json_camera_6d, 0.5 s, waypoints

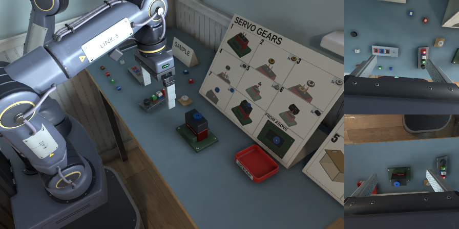R -36 -60 707, 8 72 69, -54 -55 64, 110. L -71 -289 971, 8 72 69, 53 56 -64, 110. Base. Camera 662, -8 -72 -69
{"right": {"position": [-0.036, -0.060, 0.707], "rotation": [-0.836, 0.423, -0.350, -0.544, -0.548, 0.636], "gripper": 0.110}, "left": {"position": [-0.071, -0.289, 0.971], "rotation": [0.847, -0.412, 0.335, 0.526, 0.557, -0.643], "gripper": 0.110}, "base": [0.000, 0.000, 0.000]}

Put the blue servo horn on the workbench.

{"right": {"position": [-0.019, -0.062, 0.712], "rotation": [-0.707, 0.528, -0.471, -0.702, -0.448, 0.553], "gripper": 0.107}, "left": {"position": [-0.071, -0.289, 0.970], "rotation": [0.847, -0.413, 0.335, 0.526, 0.557, -0.643], "gripper": 0.110}, "base": [0.000, 0.000, 0.000]}
